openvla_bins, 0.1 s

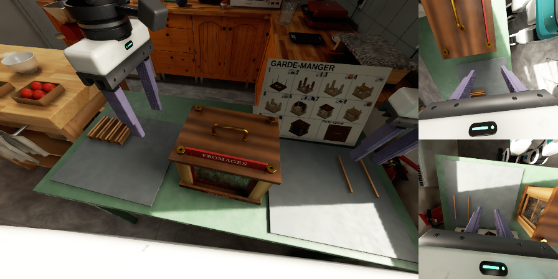R 376 40 368, 0 60 80, -97 -19 14, 36. L -140 -50 351, 0 61 79, -24 77 -59, 76. Base. Head 6 53. Camera 542, 0 -61 -80

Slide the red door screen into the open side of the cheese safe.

128 128 128 128 128 128 71 114 124 130 128 128 128 157 128 128 128 128 128
